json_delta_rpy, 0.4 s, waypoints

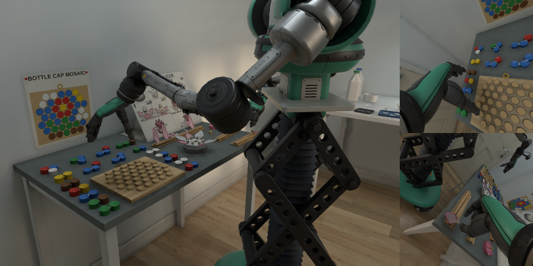R 23 -476 59, 22 -4 -97, 49 87 7, 9, tips 15 29 124, 15 64 125, 6 43 74, -10 41 66, -22 39 59. L 549 14 166, 0 0 -100, -100 0 0, 96, tips 15 12 123, 21 -106 124, 4 -106 125, -13 -107 122, -28 -104 102. Base. Camera 279 882 476, 0 -95 -32, -100 0 1

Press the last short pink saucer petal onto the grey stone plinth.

{"right": {"position": {"x": -0.6, "y": 0.0, "z": -25.9}, "rotation": {"roll": -0.4, "pitch": -0.4, "yaw": 0.5}, "thumb": {"thumb_x": -0.1, "thumb_y": -0.1, "thumb_z": 0.2}, "index": {"index_x": -0.2, "index_y": -0.2, "index_z": -0.1}, "middle": {"middle_x": -0.2, "middle_y": 0.2, "middle_z": -0.3}, "ring": {"ring_x": -0.1, "ring_y": 0.0, "ring_z": -0.2}, "little": {"little_x": 0.2, "little_y": 0.0, "little_z": 0.0}}, "left": {"rotation": {"roll": 0.0, "pitch": -0.1, "yaw": 0.1}}, "base": {"forward": 0.1, "left": 0.0, "turn_left": 0.0}}
